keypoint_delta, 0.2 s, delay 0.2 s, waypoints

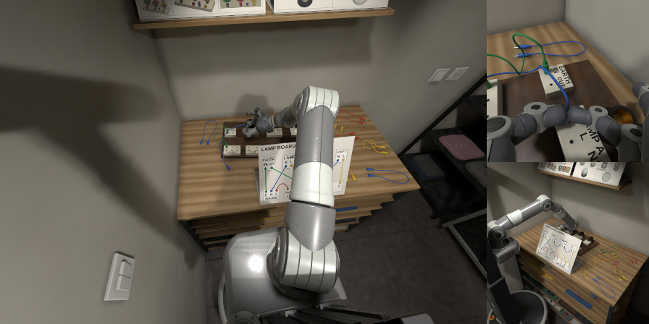R 13 797 800, -76 57 31, 38 -1 93, 0, tips 0 -13 157, 30 95 177, 0 10 160, -30 105 171. Base. Head -9 55. Camera 876, 0 82 57, 100 0 0

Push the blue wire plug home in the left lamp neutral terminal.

R500516498498500494501500503t500512493i500500500m500480487r500493504 B500500500 E502500
